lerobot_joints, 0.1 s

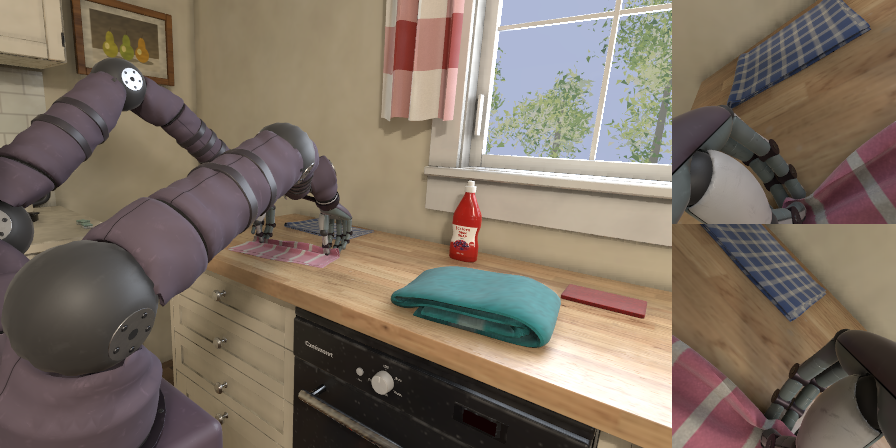R joints -20 70 19 55 -65 41 46, 781 143 15, 0 0 -100, 96 27 0, 0, tips 15 30 139, 21 45 141, 4 43 140, -13 42 136, -28 45 121. L joints -2 38 -14 92 -52 17 49, 728 361 16, 0 0 -100, -96 -27 0, 0, tips 14 -32 140, 21 -46 142, 4 -46 141, -13 -43 136, -28 -45 121. Torso joints 506. Camera -65 -566 326, 76 62 -21, 64 -77 4
{"right_j1.pos": -19.5, "right_j2.pos": 70.2, "right_j3.pos": 19.4, "right_j4.pos": 55.4, "right_j5.pos": -65.2, "right_j6.pos": 41.0, "right_j7.pos": 46.2, "right_grip.pos": 0, "right_thumb_x.pos": 14.9, "right_thumb_y.pos": 29.9, "right_thumb_z.pos": 139.1, "right_index_x.pos": 20.6, "right_index_y.pos": 44.7, "right_index_z.pos": 140.6, "right_middle_x.pos": 3.8, "right_middle_y.pos": 43.4, "right_middle_z.pos": 139.9, "right_ring_x.pos": -13.0, "right_ring_y.pos": 41.8, "right_ring_z.pos": 136.3, "right_little_x.pos": -27.6, "right_little_y.pos": 44.9, "right_little_z.pos": 121.0, "left_j1.pos": -1.8, "left_j2.pos": 37.7, "left_j3.pos": -13.5, "left_j4.pos": 91.6, "left_j5.pos": -52.2, "left_j6.pos": 16.7, "left_j7.pos": 48.8, "left_grip.pos": 0, "left_thumb_x.pos": 14.2, "left_thumb_y.pos": -32.5, "left_thumb_z.pos": 139.6, "left_index_x.pos": 21.0, "left_index_y.pos": -46.1, "left_index_z.pos": 141.5, "left_middle_x.pos": 4.5, "left_middle_y.pos": -45.9, "left_middle_z.pos": 140.7, "left_ring_x.pos": -13.0, "left_ring_y.pos": -42.6, "left_ring_z.pos": 136.3, "left_little_x.pos": -27.6, "left_little_y.pos": -44.9, "left_little_z.pos": 121.0, "t1.pos": 506.4}

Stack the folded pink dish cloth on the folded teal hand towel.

{"right_j1.pos": -19.5, "right_j2.pos": 70.6, "right_j3.pos": 19.2, "right_j4.pos": 55.3, "right_j5.pos": -65.3, "right_j6.pos": 40.8, "right_j7.pos": 46.3, "right_grip.pos": 0, "right_thumb_x.pos": 16.9, "right_thumb_y.pos": 45.7, "right_thumb_z.pos": 134.3, "right_index_x.pos": 19.6, "right_index_y.pos": 36.3, "right_index_z.pos": 136.2, "right_middle_x.pos": 4.0, "right_middle_y.pos": 39.8, "right_middle_z.pos": 137.7, "right_ring_x.pos": -13.0, "right_ring_y.pos": 41.7, "right_ring_z.pos": 136.3, "right_little_x.pos": -27.6, "right_little_y.pos": 44.8, "right_little_z.pos": 121.0, "left_j1.pos": -1.8, "left_j2.pos": 38.0, "left_j3.pos": -13.8, "left_j4.pos": 91.7, "left_j5.pos": -52.3, "left_j6.pos": 16.4, "left_j7.pos": 48.9, "left_grip.pos": 0, "left_thumb_x.pos": 16.3, "left_thumb_y.pos": -49.0, "left_thumb_z.pos": 134.8, "left_index_x.pos": 19.5, "left_index_y.pos": -35.8, "left_index_z.pos": 136.6, "left_middle_x.pos": 4.7, "left_middle_y.pos": -41.7, "left_middle_z.pos": 138.6, "left_ring_x.pos": -12.9, "left_ring_y.pos": -42.5, "left_ring_z.pos": 136.3, "left_little_x.pos": -27.6, "left_little_y.pos": -44.8, "left_little_z.pos": 121.0, "t1.pos": 505.9}
